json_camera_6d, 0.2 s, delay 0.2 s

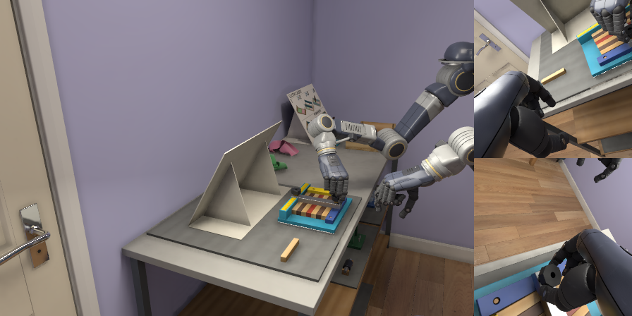R 319 125 1208, 3 95 32, 20 31 -93, 14, tips 14 27 124, 16 67 125, 6 43 72, -10 40 64, -21 39 58. L 393 134 966, -13 92 36, 95 22 -22, 26, tips 15 -19 124, 15 -75 125, 7 -44 74, -10 -40 66, -22 -39 59. Base. Camera 596, -4 -95 -32
{"right": {"position": [0.319, 0.125, 1.208], "rotation": [0.979, -0.093, 0.184, 0.204, 0.309, -0.929], "gripper": 0.014, "thumb": [0.014, 0.027, 0.124], "index": [0.016, 0.067, 0.125], "middle": [0.006, 0.043, 0.072], "ring": [-0.010, 0.040, 0.064], "little": [-0.021, 0.039, 0.058]}, "left": {"position": [0.393, 0.134, 0.966], "rotation": [0.284, -0.319, 0.904, 0.951, 0.218, -0.222], "gripper": 0.026, "thumb": [0.015, -0.019, 0.124], "index": [0.015, -0.075, 0.125], "middle": [0.007, -0.044, 0.074], "ring": [-0.010, -0.040, 0.066], "little": [-0.022, -0.039, 0.059]}, "base": [0.000, 0.000, 0.000]}

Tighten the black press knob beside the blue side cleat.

{"right": {"position": [0.319, 0.126, 1.208], "rotation": [0.771, 0.179, -0.611, -0.636, 0.267, -0.725], "gripper": 0.000, "thumb": [0.018, 0.052, 0.116], "index": [0.019, 0.043, 0.117], "middle": [0.006, 0.043, 0.068], "ring": [-0.010, 0.040, 0.060], "little": [-0.021, 0.039, 0.055]}, "left": {"position": [0.394, 0.133, 0.967], "rotation": [0.284, -0.317, 0.905, 0.951, 0.218, -0.221], "gripper": 0.026, "thumb": [0.015, -0.019, 0.124], "index": [0.015, -0.076, 0.125], "middle": [0.007, -0.044, 0.074], "ring": [-0.010, -0.040, 0.066], "little": [-0.021, -0.039, 0.059]}, "base": [0.000, 0.000, 0.000]}
